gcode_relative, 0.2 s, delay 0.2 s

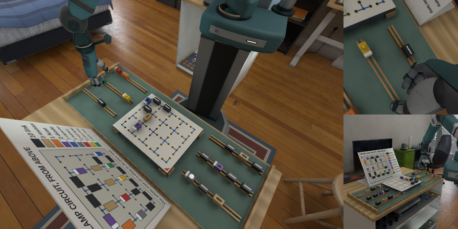R 406 -399 99, -60 -1 -80, 80 2 -60, 15, tips 15 42 124, 22 71 100, 5 74 105. Base. Camera 785 68 599, -53 -20 -83, -43 90 5

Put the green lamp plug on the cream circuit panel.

G91 G1 X-5.7 Y-13.0 Z-0.5 A0.3 B0.1 C-3.5 S15.2
